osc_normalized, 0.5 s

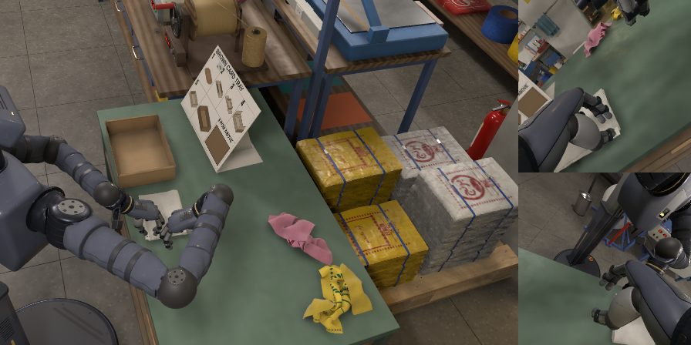R 294 -401 982, -2 2 -100, -60 80 2, 40, tips 15 19 124, 24 75 125, 6 74 125, -10 40 66, -22 39 59. L 341 -248 876, 5 -5 -100, -71 70 -7, 15, tips 15 -32 124, 24 -62 125, 6 -62 125, -10 -40 65, -21 -39 60. Base. Camera -463 -956 2270, 64 29 -72, 51 -85 11

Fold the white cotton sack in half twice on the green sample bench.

[0.007, 0.000, -0.001, 0.000, 0.000, -0.042, 0.16, 0.000, 0.000, 0.000, 0.000, 0.000, 0.000, 0.000, 0.000, 0.000, 0.000, 0.000, 0.000, 0.000, 0.000, 0.000, 0.013, 0.004, 0.033, 0.000, 0.000, 0.000, 0.61, 0.000, 0.028, 0.000, 0.000, -0.025, 0.000, 0.000, -0.028, 0.000, 0.000, 0.000, 0.000, 0.000, 0.000, 0.000, 0.000, 0.000, 0.000]
